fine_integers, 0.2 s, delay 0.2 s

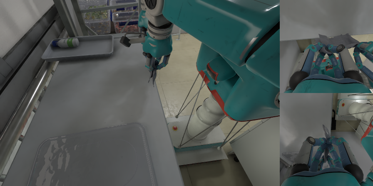R 437 -29 1061, 0 12 -99, -71 70 9, 2, tips 0 -9 121, 7 0 120, 0 7 120, -4 0 119. L 438 66 1054, -1 -21 -98, 71 -69 14, 3, tips 0 10 123, 11 0 123, 0 -7 123, -8 0 123. Camera 523 410 1328, -6 -64 -77, -99 12 -2
43730,-2947,106101,-11812,28539,1765,216,0,-895,12075,734,0,12034,0,662,11968,-424,0,11851,43780,6648,105379,27176,11319,-1330,345,0,962,12327,1064,0,12326,0,-723,12323,-773,0,12330

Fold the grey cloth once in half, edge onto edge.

43727,-2947,106100,-11809,28541,1764,0,0,102,11470,-840,0,11002,0,-826,11044,758,0,11106,43774,6645,105382,27177,11317,-1333,0,0,244,11929,6,0,11770,0,430,11669,319,0,11725
